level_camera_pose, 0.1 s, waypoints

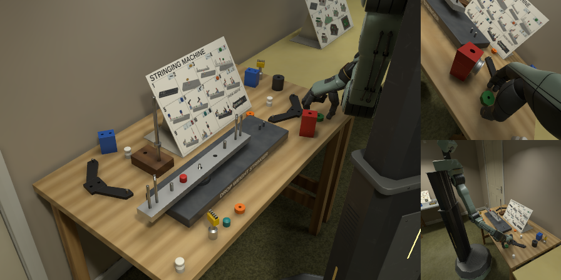R 423 866 1349, 0 100 0, -96 0 29, 54, tips 19 20 149, 31 93 150, 8 93 150, -13 49 80. Base. Camera 895, 0 59 81, 100 -1 0
R606716587500600500404500529054t500500500i500500500m500500500r500500500 B500500500

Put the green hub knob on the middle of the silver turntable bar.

R605718587501600500405501530054m500501500r500499499 B499500500
